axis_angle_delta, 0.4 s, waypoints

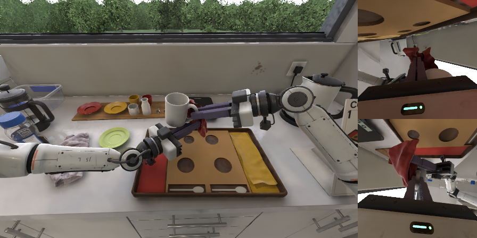R 527 -82 187, 35 85 -40, -92 38 0, 14. L 552 -90 119, 57 -82 -2, 82 57 0, 2. Base. Head -3 39. Camera 156 -5 468, 78 -4 -63, -5 -100 0

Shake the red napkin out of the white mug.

right position: 0.0 0.0 0.1; rotation: 0.91 -0.41 0.00 0.5; gripper: 0.0
left position: 0.0 0.9 -0.2; rotation: -0.08 -0.99 0.08 0.1; gripper: 0.0
base: 0.0 0.0 0.0
